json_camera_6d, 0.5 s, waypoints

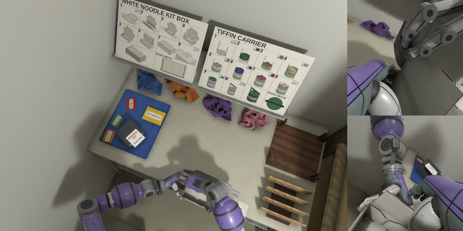R 92 348 1380, 3 30 95, -89 -43 16, 96, tips 15 -21 118, 21 113 121, 4 115 120, -13 116 116. L 74 374 1470, 79 52 31, -42 84 -35, 96, tips 12 22 117, 22 -114 119, 6 -110 124, -13 -112 117. Base. Camera 2332, -1 -39 -92
{"right": {"position": [0.092, 0.348, 1.380], "rotation": [-0.458, 0.853, -0.251, -0.889, -0.430, 0.158], "gripper": 0.096, "thumb": [0.015, -0.021, 0.118], "index": [0.021, 0.113, 0.121], "middle": [0.004, 0.115, 0.120], "ring": [-0.013, 0.116, 0.116]}, "left": {"position": [0.074, 0.374, 1.470], "rotation": [0.447, -0.147, -0.883, -0.416, 0.840, -0.350], "gripper": 0.096, "thumb": [0.012, 0.022, 0.117], "index": [0.022, -0.114, 0.119], "middle": [0.006, -0.110, 0.124], "ring": [-0.013, -0.112, 0.117]}, "base": [0.000, 0.000, 0.000]}

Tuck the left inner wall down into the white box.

{"right": {"position": [0.140, 0.379, 1.399], "rotation": [-0.467, 0.850, -0.244, -0.884, -0.441, 0.156], "gripper": 0.095, "thumb": [0.015, -0.021, 0.118], "index": [0.022, 0.118, 0.117], "middle": [0.004, 0.115, 0.120], "ring": [-0.012, 0.115, 0.116]}, "left": {"position": [0.074, 0.375, 1.471], "rotation": [0.450, -0.146, -0.881, -0.418, 0.838, -0.352], "gripper": 0.096, "thumb": [0.010, 0.007, 0.122], "index": [0.022, -0.097, 0.124], "middle": [0.004, -0.094, 0.127], "ring": [-0.013, -0.112, 0.117]}, "base": [0.000, 0.000, 0.000]}
